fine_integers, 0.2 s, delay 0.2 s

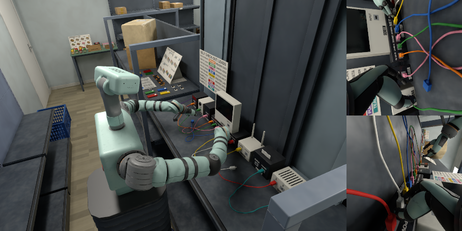R 623 92 44, 70 2 -72, -2 100 0, 12, tips 15 23 104, 13 58 105, 6 36 57. L 522 389 71, 37 61 -71, -86 51 0, 21, tips 13 -16 104, 13 -62 105, 6 -37 62. Base. Camera -13 -774 882, 27 80 -53, 93 -36 -7
62310,9193,4387,-253,23703,141,1203,1485,2253,10432,1312,5794,10500,553,3639,5676,52171,38886,7053,-11909,20956,4913,2053,1294,-1630,10412,1277,-6181,10496,569,-3706,6192,0,0,0

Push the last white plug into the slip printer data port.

60434,9162,6038,-193,23719,107,1513,1187,1961,10432,1220,5801,10530,553,3622,6181,52303,38866,6995,-11907,20966,4917,2030,1322,-1611,10409,1279,-6183,10494,568,-3707,6201,-11,0,0
